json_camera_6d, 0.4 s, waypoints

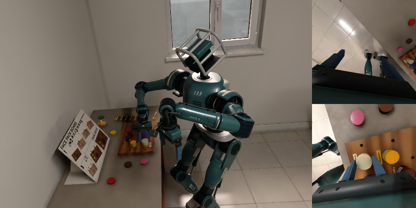R -72 235 1577, 9 96 26, -100 8 5, 45. L 62 196 1030, 9 88 47, -51 -37 77, 110. Base. Camera 1017, -9 -88 -47
{"right": {"position": [-0.072, 0.235, 1.577], "rotation": [-0.029, 0.263, -0.964, -0.996, 0.077, 0.051], "gripper": 0.045}, "left": {"position": [0.062, 0.196, 1.030], "rotation": [-0.853, 0.313, -0.418, -0.514, -0.368, 0.775], "gripper": 0.110}, "base": [0.000, 0.000, 0.000]}

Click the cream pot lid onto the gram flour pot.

{"right": {"position": [-0.072, 0.243, 1.581], "rotation": [-0.029, 0.262, -0.965, -0.996, 0.077, 0.051], "gripper": 0.035}, "left": {"position": [0.062, 0.196, 1.030], "rotation": [-0.853, 0.313, -0.418, -0.514, -0.368, 0.775], "gripper": 0.110}, "base": [0.000, 0.000, 0.000]}
